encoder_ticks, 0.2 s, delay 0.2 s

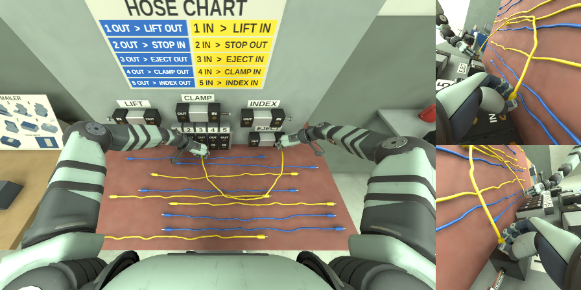R joints 97 42 29 61 -10 -46 -131, 580 -317 903, 35 3 -94, -8 100 0, 6, tips 14 31 103, 22 50 105, 6 49 105, -9 36 47. L joints 93 22 40 77 3 -22 -118, 544 82 867, 22 -1 -97, 8 100 0, 8, tips 13 -30 104, 20 -51 105, 5 -50 105, -8 -36 47. Torso joints 823. Base. Head 0 54. Camera 130 -1 1546, 58 0 -81, 0 -100 0
3147,2528,2378,2745,1936,1523,563,6,14,31,103,22,50,105,6,49,105,-9,36,47,3111,2302,2504,2920,2081,1798,707,8,13,-30,104,20,-51,105,5,-50,105,-8,-36,47,823,0,0,2048,2049,2666

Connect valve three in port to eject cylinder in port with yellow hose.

3151,2530,2375,2751,1937,1523,562,0,18,65,84,16,31,97,4,31,95,-9,36,47,3090,2269,2507,2830,2077,1735,712,0,14,-43,99,19,-44,103,5,-45,102,-8,-36,47,823,0,0,2048,2049,2665
